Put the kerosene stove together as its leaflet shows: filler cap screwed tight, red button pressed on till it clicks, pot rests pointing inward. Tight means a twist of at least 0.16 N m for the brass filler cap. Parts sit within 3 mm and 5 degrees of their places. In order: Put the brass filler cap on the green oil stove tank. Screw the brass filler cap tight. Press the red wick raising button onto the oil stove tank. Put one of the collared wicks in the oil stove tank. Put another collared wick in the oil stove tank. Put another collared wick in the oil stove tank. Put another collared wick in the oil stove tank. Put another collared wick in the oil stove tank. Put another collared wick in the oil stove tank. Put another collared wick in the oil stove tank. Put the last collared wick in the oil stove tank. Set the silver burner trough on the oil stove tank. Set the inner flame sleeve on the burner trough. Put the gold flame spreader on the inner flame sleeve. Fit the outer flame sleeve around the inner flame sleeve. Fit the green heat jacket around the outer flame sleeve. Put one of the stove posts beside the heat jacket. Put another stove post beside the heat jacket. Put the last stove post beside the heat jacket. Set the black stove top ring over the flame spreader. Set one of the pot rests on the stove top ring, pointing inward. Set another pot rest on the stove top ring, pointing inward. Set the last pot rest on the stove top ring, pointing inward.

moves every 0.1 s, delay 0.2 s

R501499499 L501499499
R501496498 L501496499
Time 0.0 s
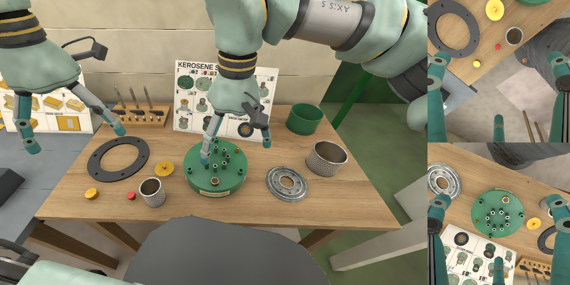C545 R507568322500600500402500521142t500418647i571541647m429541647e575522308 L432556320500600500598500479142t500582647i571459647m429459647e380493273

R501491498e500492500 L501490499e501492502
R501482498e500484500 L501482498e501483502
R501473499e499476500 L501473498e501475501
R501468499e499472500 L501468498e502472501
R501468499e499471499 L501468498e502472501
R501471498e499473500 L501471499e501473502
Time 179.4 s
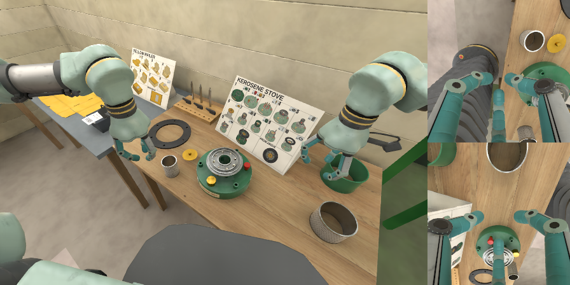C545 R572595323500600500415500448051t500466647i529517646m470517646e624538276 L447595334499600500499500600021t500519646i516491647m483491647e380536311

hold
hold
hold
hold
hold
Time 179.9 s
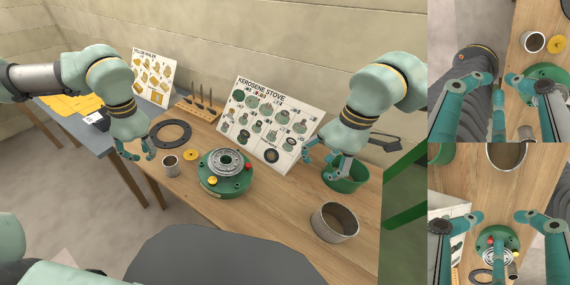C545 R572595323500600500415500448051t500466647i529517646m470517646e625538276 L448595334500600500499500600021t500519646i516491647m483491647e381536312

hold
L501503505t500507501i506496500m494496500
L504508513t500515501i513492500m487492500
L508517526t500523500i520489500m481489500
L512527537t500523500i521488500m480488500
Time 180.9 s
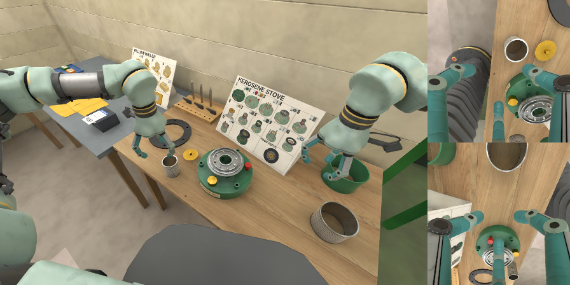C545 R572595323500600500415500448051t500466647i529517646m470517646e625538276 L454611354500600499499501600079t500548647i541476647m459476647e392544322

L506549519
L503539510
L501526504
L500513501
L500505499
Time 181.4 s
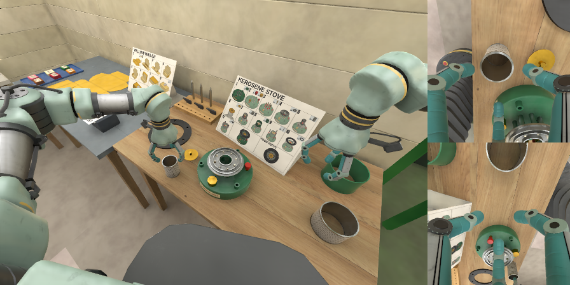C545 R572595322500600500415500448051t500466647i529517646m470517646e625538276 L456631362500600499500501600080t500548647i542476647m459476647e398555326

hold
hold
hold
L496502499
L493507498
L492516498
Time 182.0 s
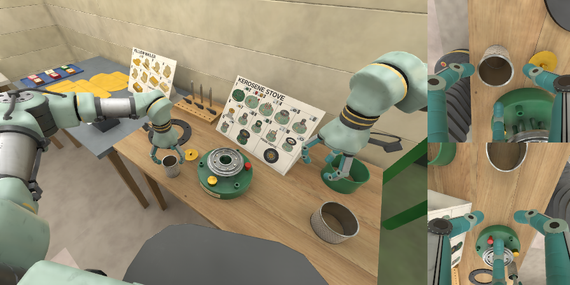C545 R572595322500600500415500448051t500466647i529517646m470517646e625538276 L456632363500600500500500600080t500548647i542476647m459476647e398556326

L495523498
L498523498
L500518498
L500510499
hold
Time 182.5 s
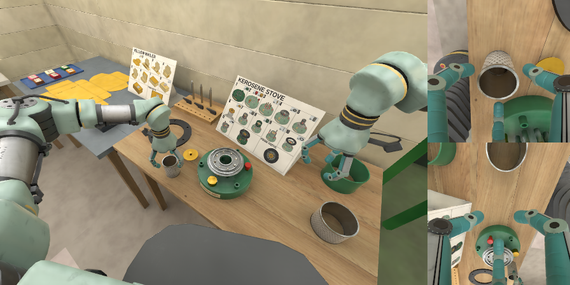C545 R572595322500600500415500448051t500466647i529517646m470517646e625538276 L454640362500600499500501600080t500548647i542476647m459476647e397561326

hold
Lt500496500i496502500m503502500
Lt500495500m504503500
Lt500495500i496502500m504503500
Lt500495500i495503500m504503500
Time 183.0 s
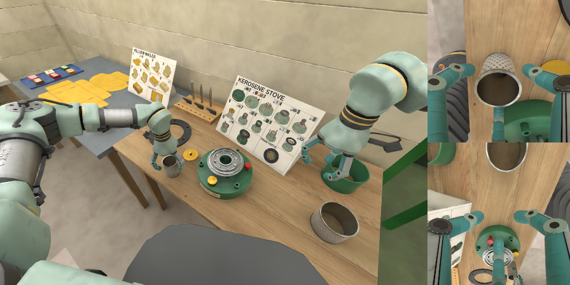C545 R572595322500600500415500448051t500466647i529517646m470517646e625538276 L454642362500600500500500600075t500545647i539477647m460477647e397561326

Lt500494500m505502500
Lt500494500i495503500m505502500
Lt500494500i495503500m505502500
Lt500499500i495503500m505503500
L500497499t500498499i499501499m501501499
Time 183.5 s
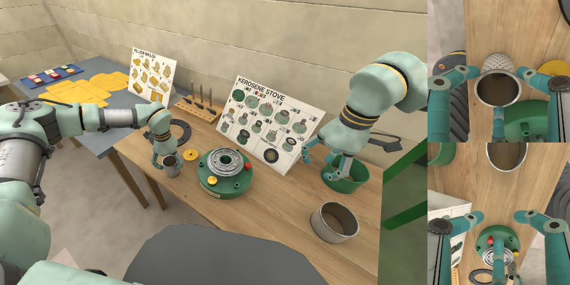C545 R572595322500600500415500448051t500466647i529517646m470517646e625538276 L454642362500600500500500600061t500537647i534480647m467480647e397561326

L500490499t500490497i489507497m511507497
L501481499t500480494i478513492m521512492
L507465498t500475491i471517487m528516488
L515453497e508473507
L527447497m527517488
L536448496
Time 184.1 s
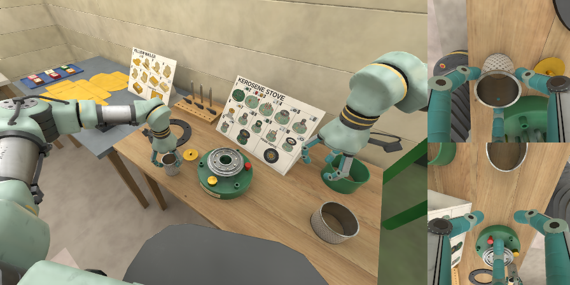C545 R572595322500600500415500448051t500466647i529517646m470517646e625538276 L455635362500600500500500600057t500535646i532481646m468481646e397556326

L545454495500500501500
L551459495
L555465495
L557469495
L559473495
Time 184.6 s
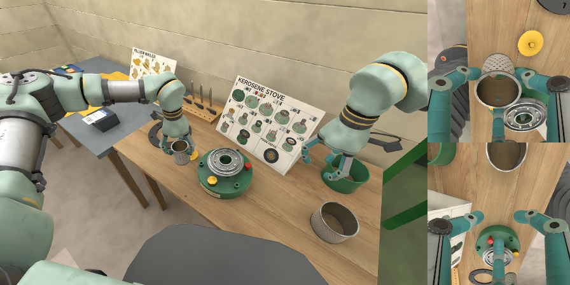C545 R572595323500600500415500448051t500466647i529517646m470517646e625538276 L472615361500600500500500600057t500535646i532481646m468481646e411545332

L560477494
L561483494
L560490494
L551504495
L538517495
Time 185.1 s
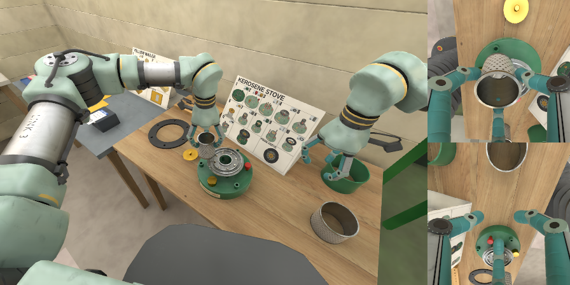C545 R572595322500600500415500448051t500466647i529517646m470517646e625538276 L498606359500600500500500600057t500535646i532481646m468481646e433540338

L522522497
L509520498
L501512499
hold
L499501499
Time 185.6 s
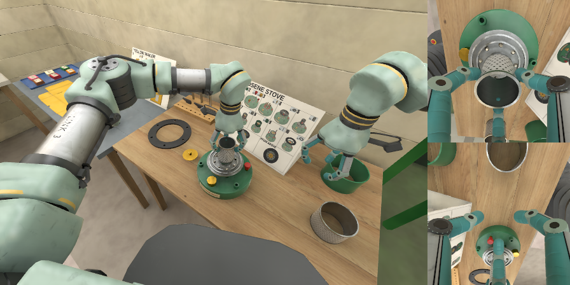C545 R572595322500600500415500448051t500466647i529517646m470517646e624538276 L511612357499600500500500600057t500535646i532481646m468481646e443545339

hold
L499499499
hold
hold
hold
L497498499
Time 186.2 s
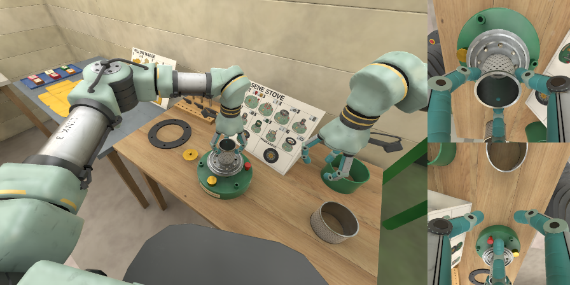C545 R572595322500600500415500448051t500466647i529517646m470517646e625538276 L511613357500600500500500600057t500535646i532481646m468481646e443546339

hold
L497498499
hold
hold
L499499499
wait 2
L499500499
L498501499
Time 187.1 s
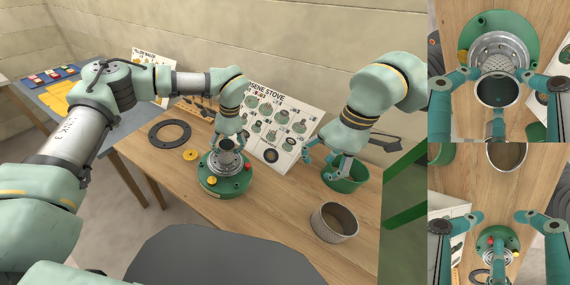C545 R572595322500600500415500448051t500466647i529517646m470517646e625538276 L510613357500600500500500600057t500535646i532481646m468481646e442546339

L498502499
L498503499
L499504499
L499504499
L499504499
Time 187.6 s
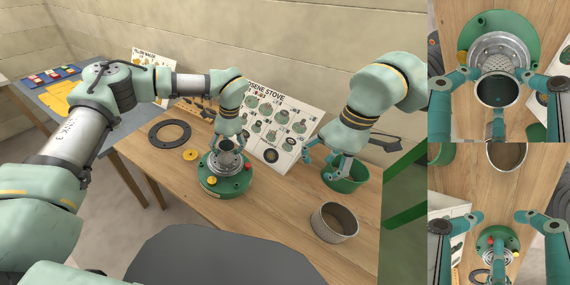C545 R572595322500600500415500448051t500466647i529517646m470517646e625538276 L510615357500600500500500600057t500535646i532481646m468481646e442547339

L499504499
hold
hold
hold
hold
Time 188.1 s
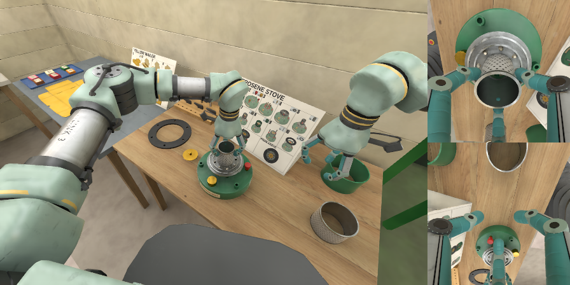C545 R572595322500600500415500448051t500466647i529517646m470517646e625538276 L510617357500600500500500600057t500535646i532481646m468481646e442548339

hold
hold
L500499499
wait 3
Lt500481494i477515491m524515490
L499498499t500492498i490507497m510507497
Lt500501500i500499500m499500500
L499497499t500502500i501499500m498499500
Lt500502500i502498500m498498500
L498495499t500503500i503498500m497498500
L498489498t500508500i507496500m494496500
L498481499i506498500m495498500
L498471500i504499500
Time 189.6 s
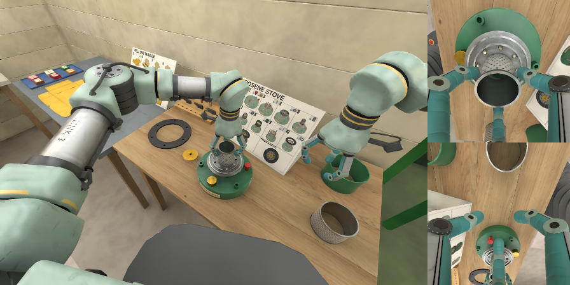C545 R572595322500600500415500448051t500466647i529517646m470517646e625538276 L510616357500600500500500600065t500539647i535479646m465479646e443547339

L495464502t500495500i496503500m504503500
L484466509t500488500i490506500m510506500
L471474518t500488500i490506500m510506500
L457491527t500488500i490506500m510506500
L447506534t500488500i489506500m510506500
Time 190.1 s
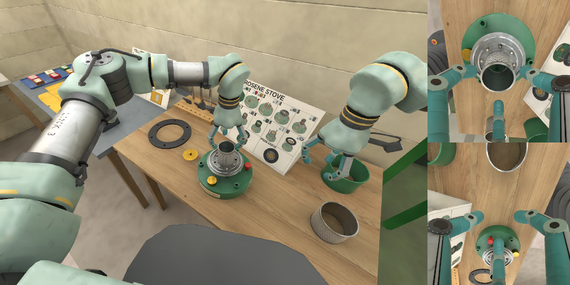C545 R572595322500600500415500448051t500466647i529517646m470517646e624538276 L508604359500600500500500600061t500538647i534480647m467480647e439539338

L443520537t500498499i497502499m503502499
L444529536t500491497i488507496m512507496
L449539533t500499500i498501500m502501500
L454547529t500491498i490506497m510506497
L462556524501500500500t500501502i501499502m499499502
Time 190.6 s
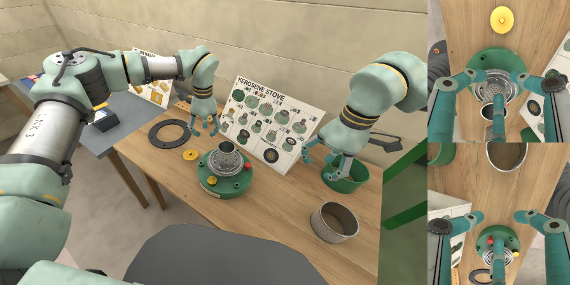C545 R572595322500600500415500448051t500466647i529517646m470517646e625538276 L487610374500600499500501600033t500525645i521488645m479488645e426544337

L469561519t500496499i494503498m506503498
L478562513t500490496i487508494m513508494
L486557508t500502501i503499502m497499502
L493544503i506496503
L497530500m490494504
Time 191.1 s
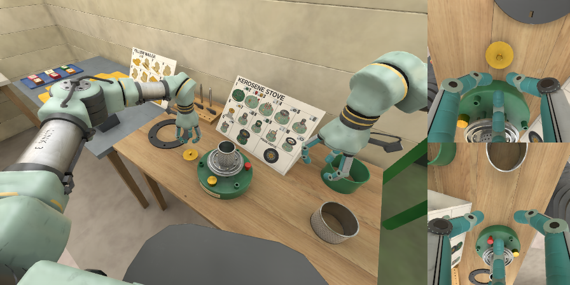C545 R572595322500600500415500448051t500466647i529517646m470517646e625538276 L473634384500600500500500600012t500516643i511494642m489493642e423559336

L499515499
L500506499
hold
Li501500500
hold
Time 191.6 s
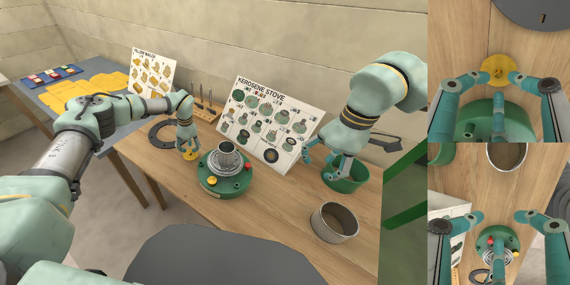C545 R572595322500600500415500448051t500466647i529517646m470517646e625538276 L472645385500600500500500600031t500524647i520488646m479488646e424565336

hold
hold
hold
L500498498
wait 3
L500506499
L500514498
L500519498
L500518498
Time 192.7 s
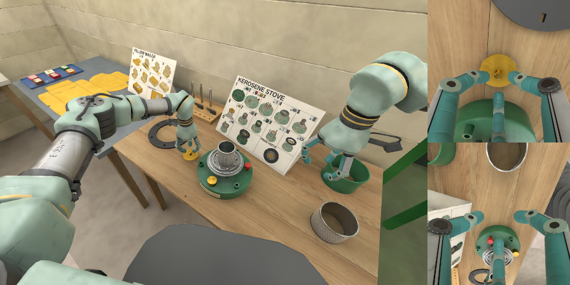C545 R572595322500600500415500448051t500466647i529517646m470517646e625538276 L472647385500600500500500600032t500524647i521488646m479488646e425566336

L499513499
L499508499
hold
hold
hold
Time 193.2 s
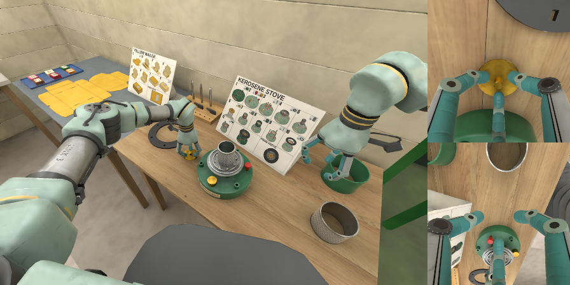C545 R572595322500600500415500448051t500466647i529517646m470517646e625538276 L472653385500600500500500600032t500524647i521488646m479488646e426570336

Lt500494500i496502500m504502500
hold
Lt500494499i496502500
Lt500494500i496502500m504502500
Lt500495500i496502500m504502500
Lt500495500i496502500m504502500
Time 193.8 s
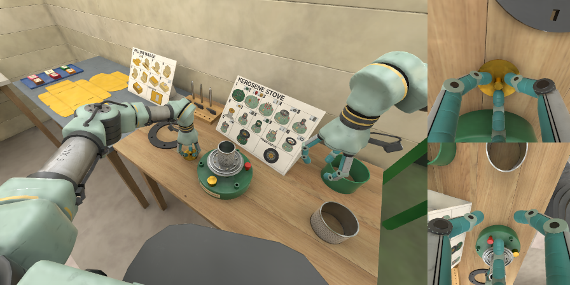C545 R572595322500600500415500448051t500466647i529517646m470517646e625538276 L472653385500600500500500600021t500517646i517490646m483490646e426570336

Lt500495500i496503500m504503500
Lt500495500i496503500m504503500
Lt500497500i496503500m504503500
Lt500497498i496502498m503502498
L500499498t500492495i490506494m509505494
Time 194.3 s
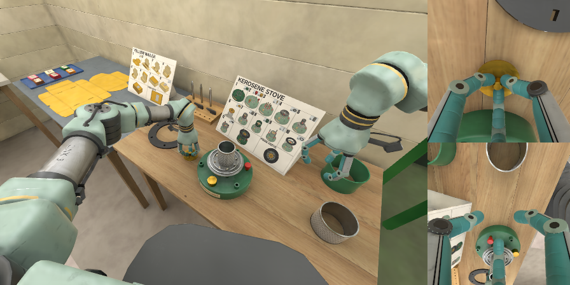C545 R572595322500600500415500448051t500466647i529517646m470517646e625538276 L472653385500600500500500600011t500511648i513493647m487493647e426570336

Lt500487493i485509490m515508490
Lt500487493i484509490m516509490
hold
L500494499
L499486499
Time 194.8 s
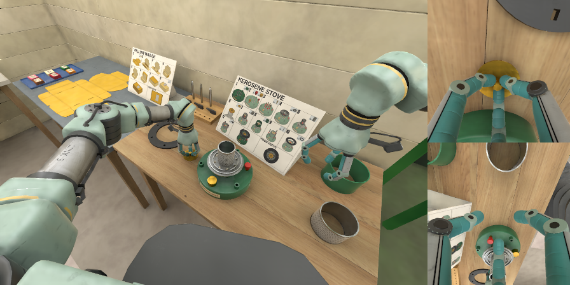C545 R572595322500600500415500448051t500466647i529517646m470517646e625538276 L472653385500600500500500600008t500510646i511493646m488493646e426570336

L500472498
L501456497
L504443496
L506437494
L510436492
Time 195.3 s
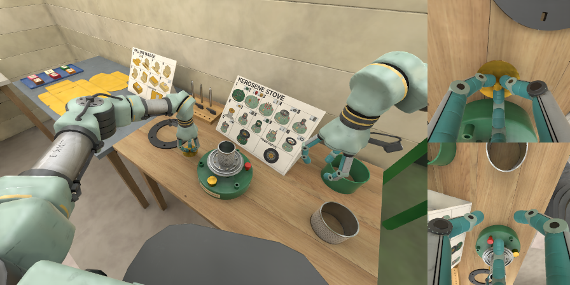C545 R572595322500600500415500448051t500466647i529517646m470517646e625538276 L472641384500600500500500600008t500510646i511493646m488493646e423562336

L514437489
L519439485
L524442481
L531447477
L536453473
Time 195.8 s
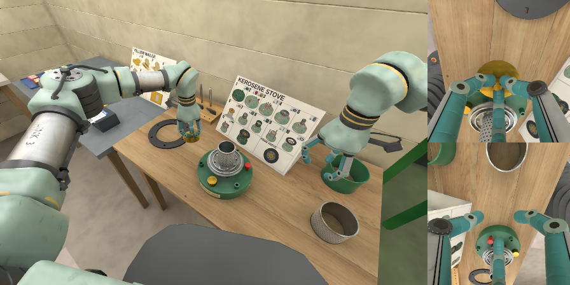C545 R572595322500600500415500448051t500466647i529517646m470517646e625538276 L479615380500600501500499600008t500510646i511493646m488493646e423546336

L541460470
L545468467
L548477465
L549486463
L544498467
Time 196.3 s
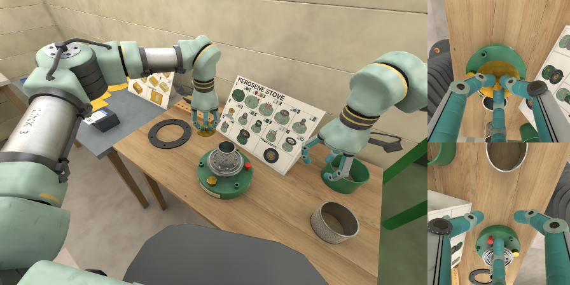C545 R572595322500600500415500448051t500466647i529517646m470517646e625538276 L496599367500600501500499600008t500510646i511493646m488493646e432536337

L535513473
L523523482
L511523490
L503517496i485510490m515508491
hold
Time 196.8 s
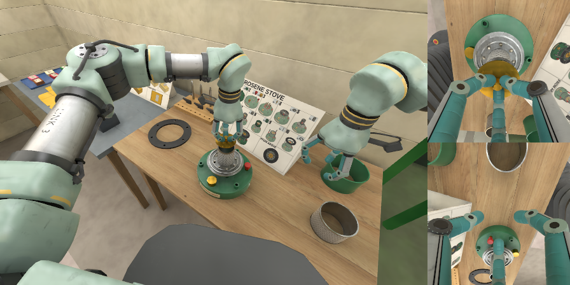C545 R572595322500600500415500448051t500466647i529517646m470517646e624538276 L510604357500600500500500600008t500510646i511493646m488493646e442539338

hold
hold
hold
L499499500
L498499502
L498500502
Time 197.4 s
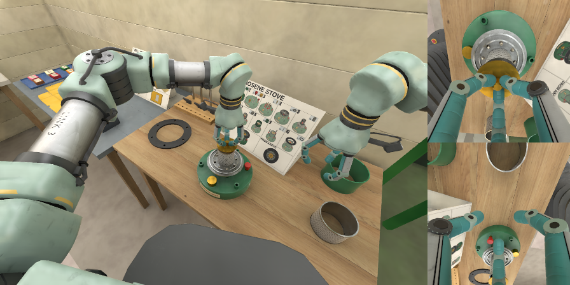C545 R572595322500600500415500448051t500466647i529517646m470517646e625538276 L511606357500600500500500600008t500510646i511493646m488493646e442541338

hold
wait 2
L499499499
L499501499
L499502499
L499503499
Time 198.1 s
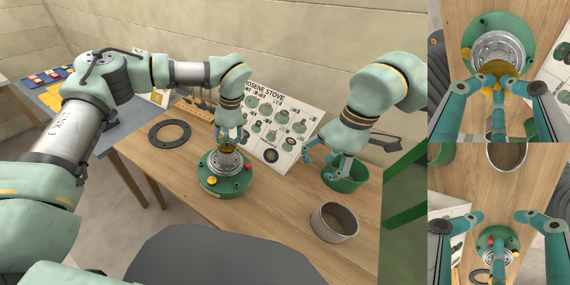C545 R572595322500600500415500448051t500466647i529517646m470517646e625538276 L510607358500600500500500600008t500510646i511493646m488493646e442541338

L499503499
L498503499
L498503499
L498503499
L499502499
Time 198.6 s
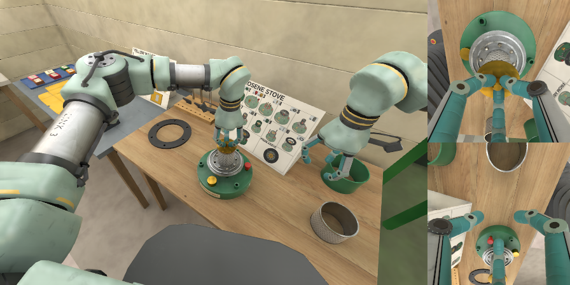C545 R572595322500600500415500448051t500466647i529517646m470517646e625538276 L510608358500600500500500600008t500510646i511493646m488493646e442542339

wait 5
L498499499
hold
hold
R504503495t500491500i507504500m493504500 L498498499t500494497i492505495m508504496
R510509491t500483500i515509500m485509500 Lt500501500i499500500m501500500
R521520483t500476500i521512500m479512500 L499497499t500502500i501499500m499499500
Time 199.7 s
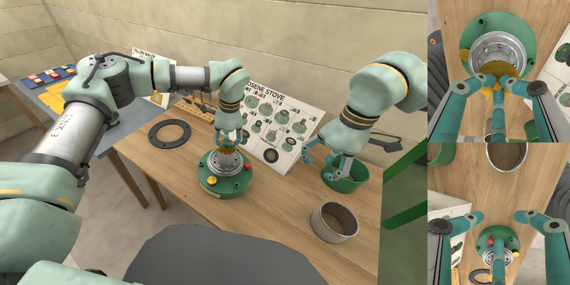C545 R572595322500600500415500448052t500466647i530517646m470517646e625538275 L510609358500600500500500600008t500510646i511493646m488493646e442543339

R530530476t500474500i524514500m476514500 Lt500503500i502499500m498499500
R536538470t500480500i520511500m480511500 L499497499t500503499i503498499m497498499
R539543468t500486500m488507500 L499495498t500508500i506497500m494497500
R538547469 L499490498m495497500
R535549472 L498482498i503499501m497499501
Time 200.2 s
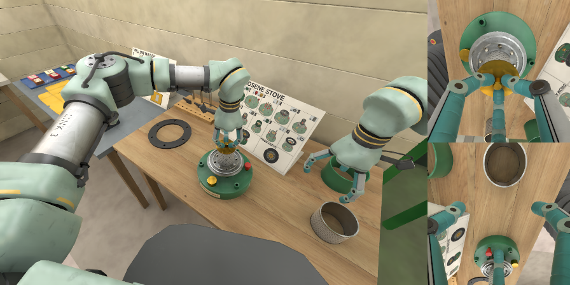C545 R583606314500600500415500448118t500433647i558533647m442533647e634547262 L510609358500600500500500600016t500514646i514491646m486492646e442542339

R529548476 L494473497
R522545481 L487467493
R513536488t500501500 L473470485
R506525493 L459477476
R501513497 L447483469
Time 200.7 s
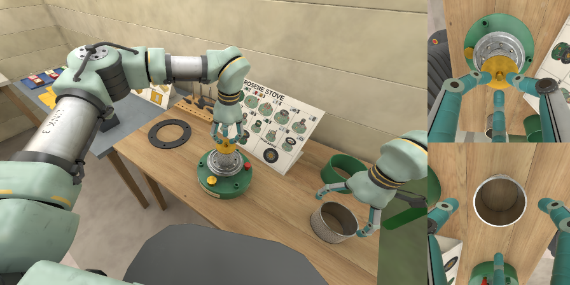C545 R596627304499600500415499448125t500428647i561535647m439535647e638556248 L508600357500600500500500600026t500521646i518490647m481490647e437536338

L441486465
L438487464
L439487463499500500500
L440487464
L442488465
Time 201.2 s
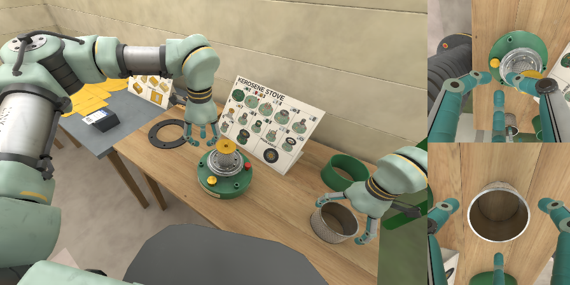C545 R598632303500600500415500448125t500429647i561535647m439535647e639558247 L485593344500600501500499600026t500521646i518490647m481490647e412532331

L451496471
L461504477
L476511485
L487513492
L495510496
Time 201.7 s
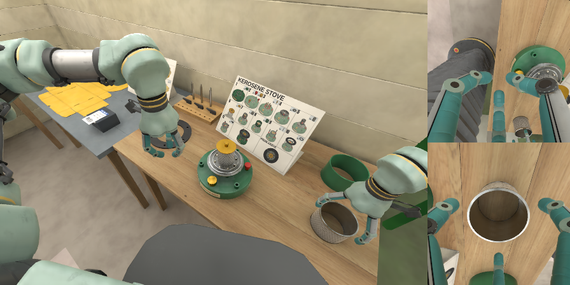C545 R598632303500600500415500448125t500429647i561535647m439535647e639558248 L464591332501600501500499600025t500521646i518490647m482490647e393533321

hold
hold
hold
hold
L500499499
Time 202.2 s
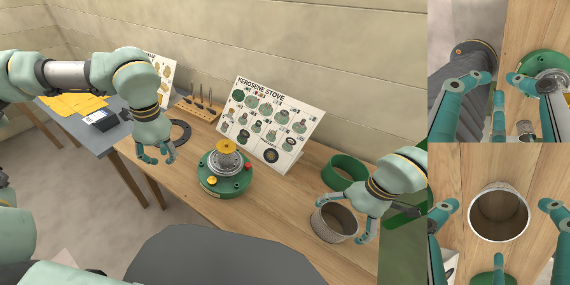C545 R598632303500600500415500448125t500429647i561535647m439535647e639558248 L462595331500600500500500600025t500521646i518490647m482490647e392535321

R499498500
hold
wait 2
R499504499 L499499499
R498510499
R498518498
